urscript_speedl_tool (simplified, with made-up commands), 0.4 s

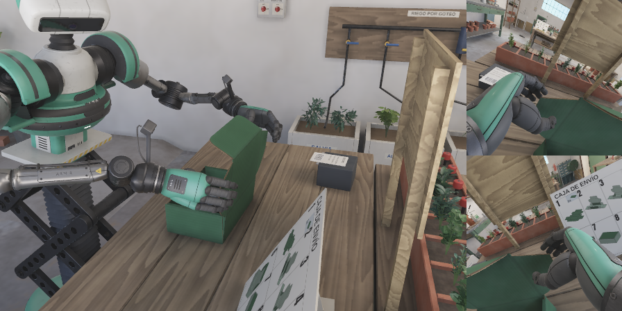R -25 428 798, 64 45 62, 73 -11 -68, 47, tips 15 16 124, 21 78 126, 4 78 125, -13 79 121, -27 80 109. L 93 430 1115, 12 46 -88, -99 11 -8, 46, tips 15 -16 124, 21 -78 126, 4 -77 125, -13 -78 122, -27 -80 109. Base. Camera 1406, 0 41 91, 100 0 0

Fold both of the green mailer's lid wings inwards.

right: speedl(in_tool([-0.002, 0.000, 0.003, 0.00, 0.00, 0.00]), a=5)
right: rq_move(156)
right: set_thumb([0.000, 0.013, 0.000])
right: set_index([0.000, -0.013, 0.000])
right: set_middle([0.000, -0.014, 0.000])
right: set_ring([0.000, -0.012, 0.000])
right: set_little([0.000, -0.013, -0.001])
left: speedl(in_tool([-0.002, 0.002, 0.000, 0.00, 0.00, 0.00]), a=5)
left: rq_move(156)
left: set_thumb([0.000, -0.013, 0.000])
left: set_index([0.000, 0.012, -0.001])
left: set_middle([0.000, 0.012, 0.000])
left: set_ring([0.000, 0.012, 0.000])
left: set_little([0.000, 0.013, 0.000])
set_base([0.000, 0.000, 0.000])
